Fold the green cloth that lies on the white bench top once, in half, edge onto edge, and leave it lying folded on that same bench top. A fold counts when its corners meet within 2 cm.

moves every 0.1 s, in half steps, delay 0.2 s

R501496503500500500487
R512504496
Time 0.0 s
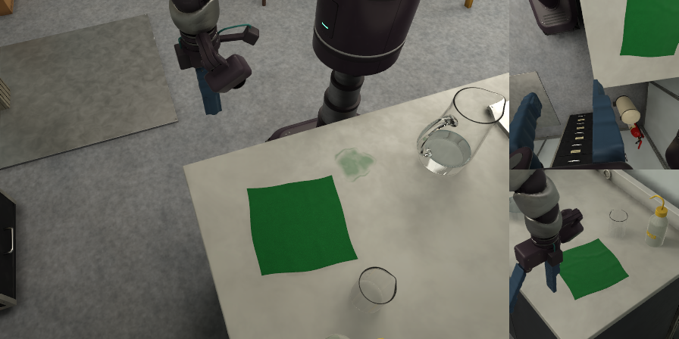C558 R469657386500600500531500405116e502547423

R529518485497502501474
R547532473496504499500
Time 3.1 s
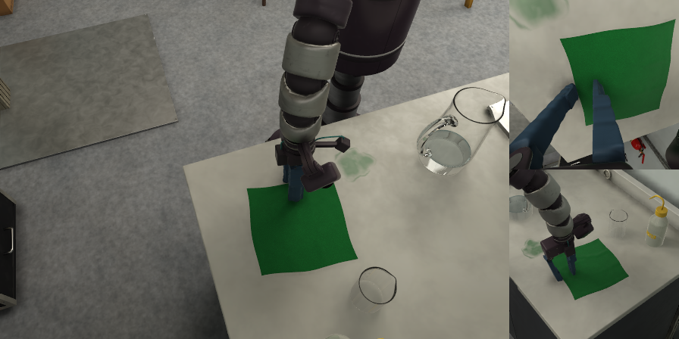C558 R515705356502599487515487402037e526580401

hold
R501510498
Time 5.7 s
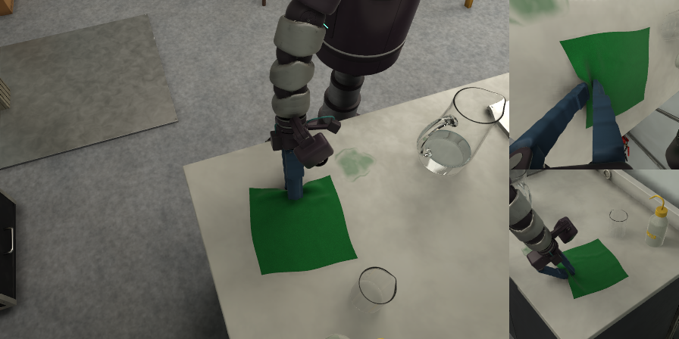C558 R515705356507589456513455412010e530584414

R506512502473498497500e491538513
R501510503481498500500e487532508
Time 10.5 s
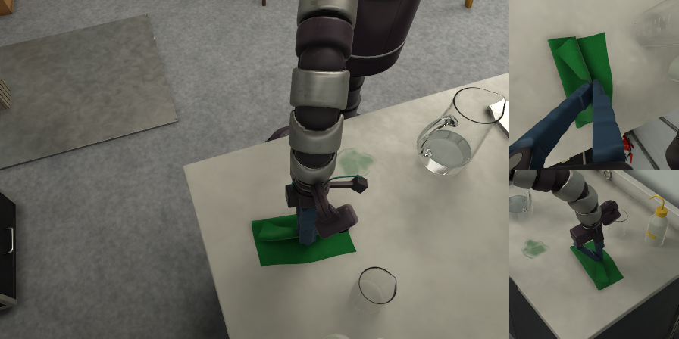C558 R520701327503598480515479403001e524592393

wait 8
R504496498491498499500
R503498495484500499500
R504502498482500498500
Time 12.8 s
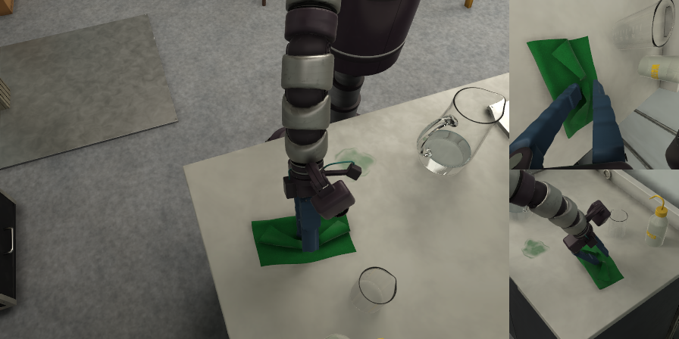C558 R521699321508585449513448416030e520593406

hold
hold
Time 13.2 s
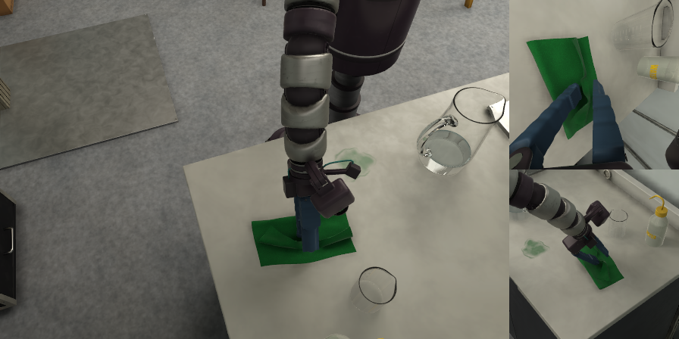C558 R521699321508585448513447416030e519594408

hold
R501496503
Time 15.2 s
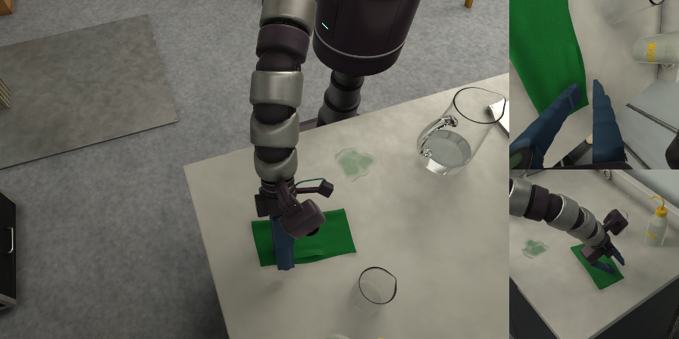C558 R506700310509585448513448416030e509601401

hold
hold
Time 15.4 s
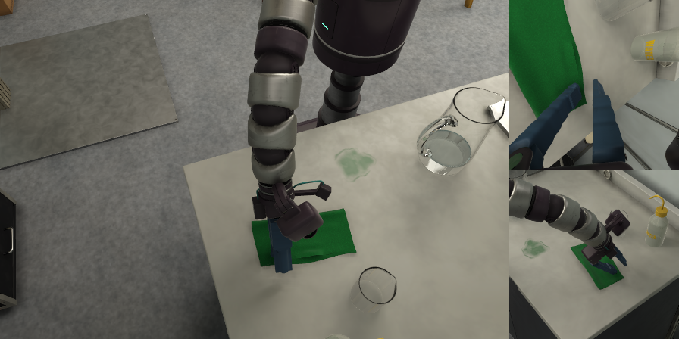C558 R506700310508585448513447416030e509602401

R501472506
R501448513502500501500
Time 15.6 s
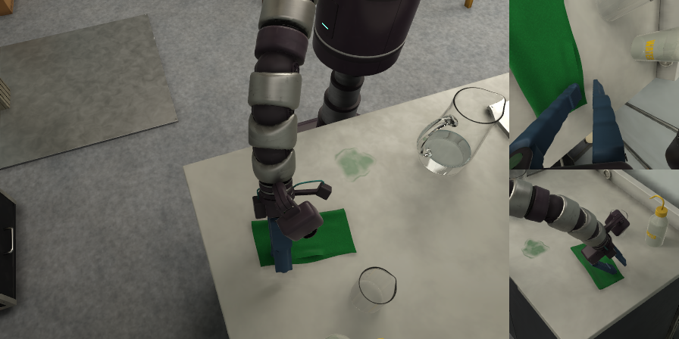C558 R506700310508585448513447416030e509601401

R504436534508500503500
R511436553513500502520
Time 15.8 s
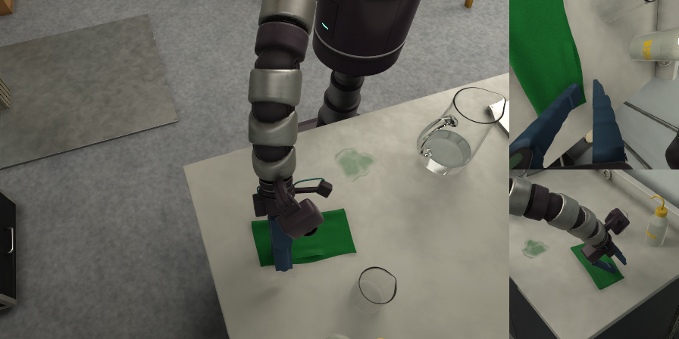C558 R506696310508585448513447416030e509600402

R514434562519498500500
R515436565522498500539
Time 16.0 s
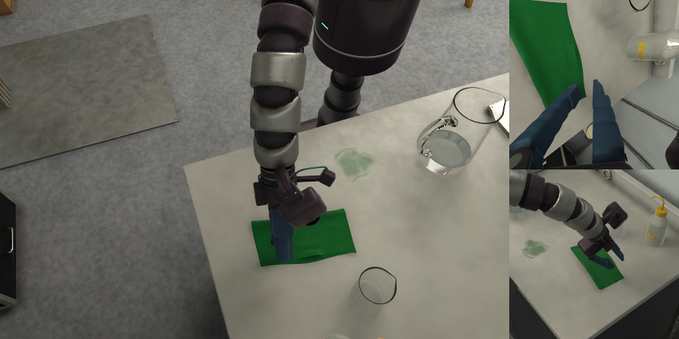C558 R506690314506586450513449415030e510592403

R515436560521498502500
R514434562521498502527
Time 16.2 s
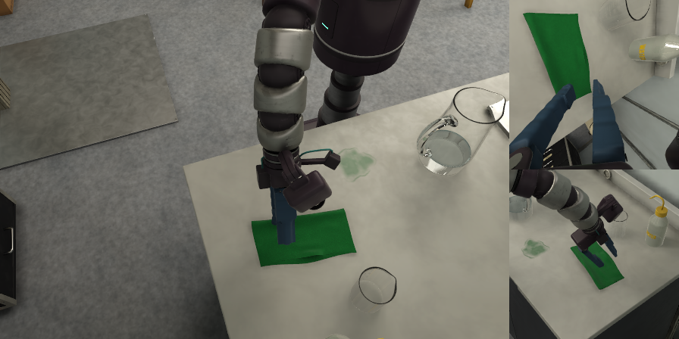C558 R507682323506590457514457411062e515579407

R517434562522500500500
R515438560522500500500e526436498
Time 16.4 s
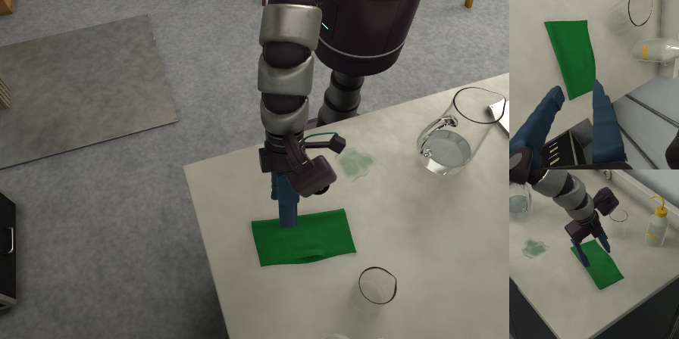C558 R508677328505592462515461409073e516576408

R512458537514498500500
R509486516
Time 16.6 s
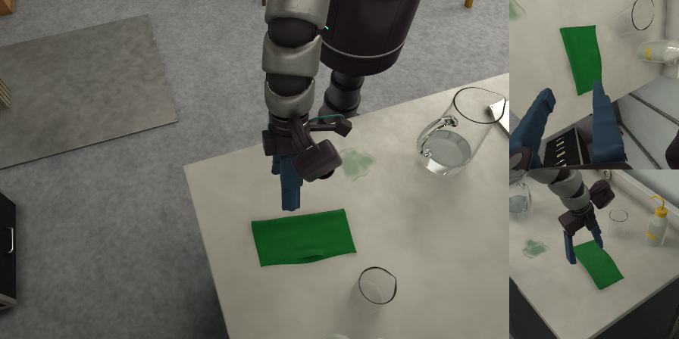C558 R509670335504595468514468406089e520568410

hold
R502496504
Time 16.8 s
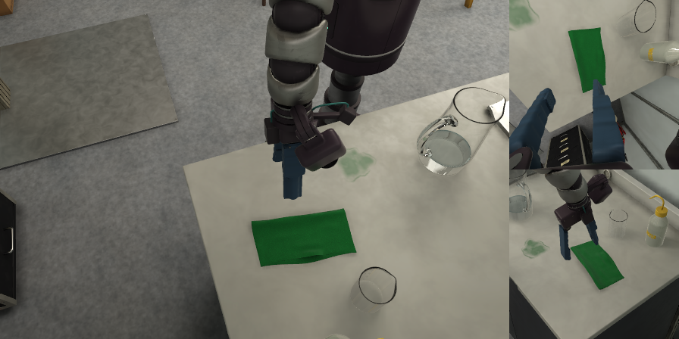C558 R510667338504596471515471405089e523563410

hold
hold
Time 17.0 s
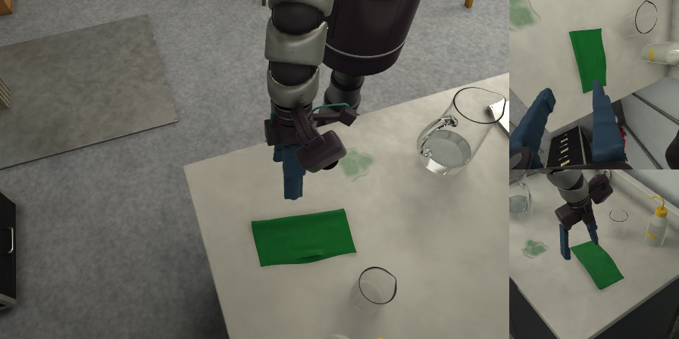C558 R510667337504596472515472405089e522563409

hold
hold
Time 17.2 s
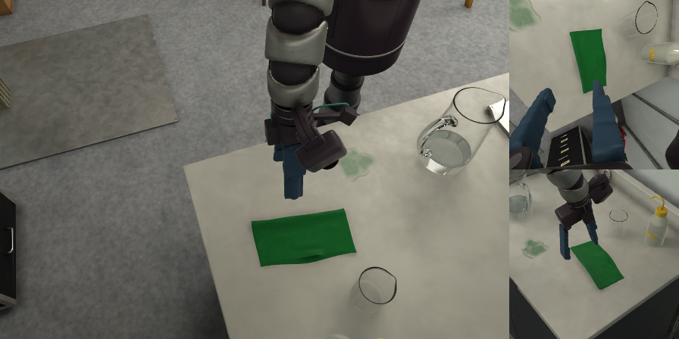C558 R510667338504596472515472405089e522563409

hold
hold
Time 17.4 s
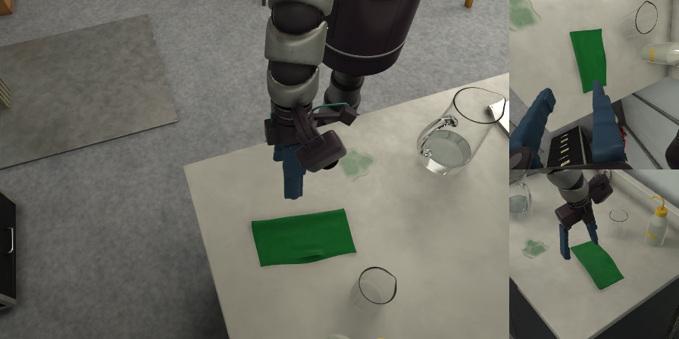C558 R510667338504596473515472405089e522563409

hold
hold
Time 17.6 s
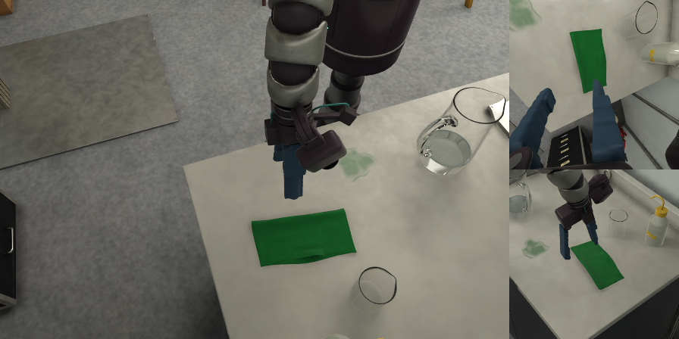C558 R510667338504596473515472405089e522563409

hold
hold
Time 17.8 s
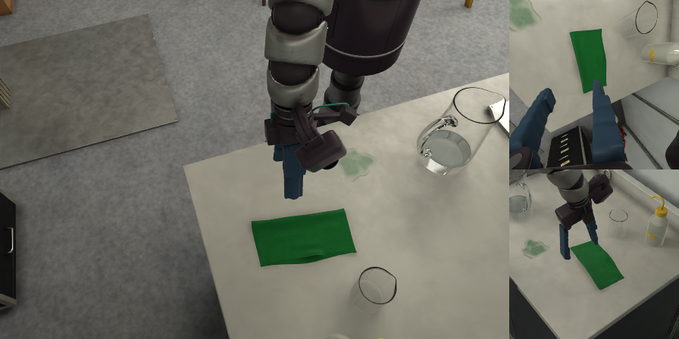C558 R510667338504596473515472405089e522563409

done
